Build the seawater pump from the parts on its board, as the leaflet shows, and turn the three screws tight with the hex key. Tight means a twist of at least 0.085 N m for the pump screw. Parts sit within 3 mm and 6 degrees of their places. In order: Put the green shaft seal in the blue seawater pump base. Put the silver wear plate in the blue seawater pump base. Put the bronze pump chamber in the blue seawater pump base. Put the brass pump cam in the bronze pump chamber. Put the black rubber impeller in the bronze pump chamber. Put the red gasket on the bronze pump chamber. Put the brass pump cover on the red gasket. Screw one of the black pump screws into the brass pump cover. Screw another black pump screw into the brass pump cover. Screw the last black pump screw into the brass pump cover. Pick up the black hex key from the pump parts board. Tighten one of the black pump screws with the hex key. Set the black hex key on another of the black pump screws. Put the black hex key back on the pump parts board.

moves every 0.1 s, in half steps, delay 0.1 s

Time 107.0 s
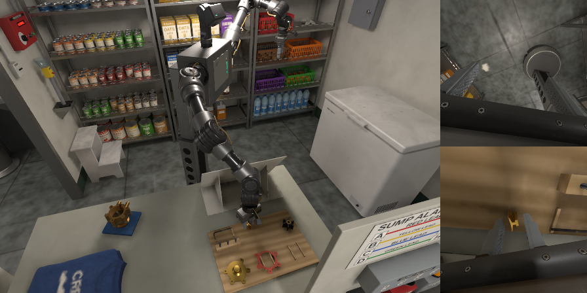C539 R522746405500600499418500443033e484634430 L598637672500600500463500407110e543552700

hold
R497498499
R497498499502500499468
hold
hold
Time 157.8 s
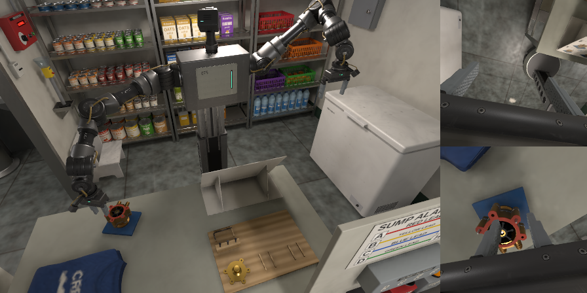C539 R358721404500600500402500517044e362621458 L631637517500600500405500470110e619552577

B505500546
R506498498 B506500555
B507500562
R503500501 L501500502 B507500569
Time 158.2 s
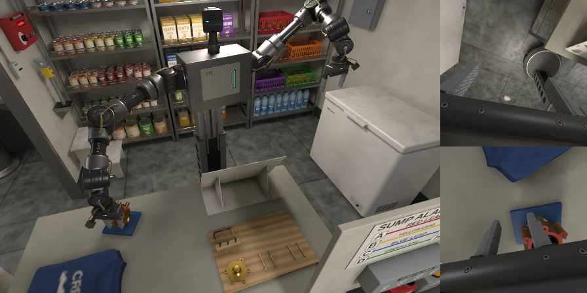C539 R383721387500600500400500504044e376621444 L638637536500600500410500457110e618552591

L499500503 B508501575
R503500501 L500500504 B508501578
R502498499 B509501580
B508501578
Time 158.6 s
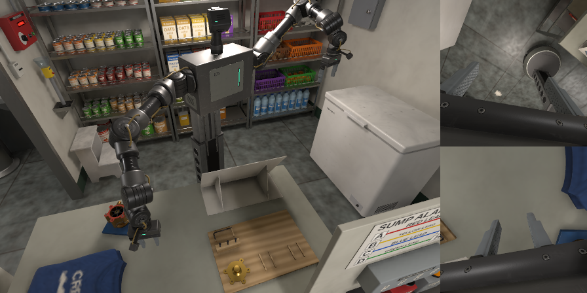C539 R427721367500600500402500482044e406621421 L642637569500600500421500438110e610552618

B508501576
B508501571
B507501564
B506500558
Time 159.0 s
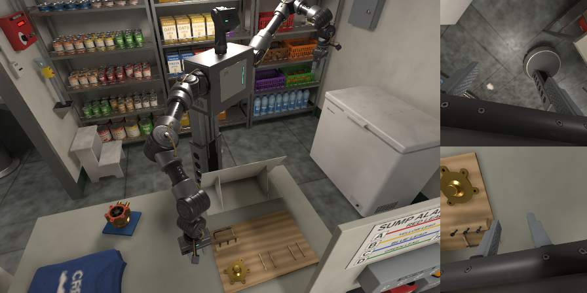C539 R479721356500600500409500458044e451621402 L638637605500600500439500421110e593552647

L499500498 B505500548
R496500500 B505500539
B503500527
L498498496 B501500515
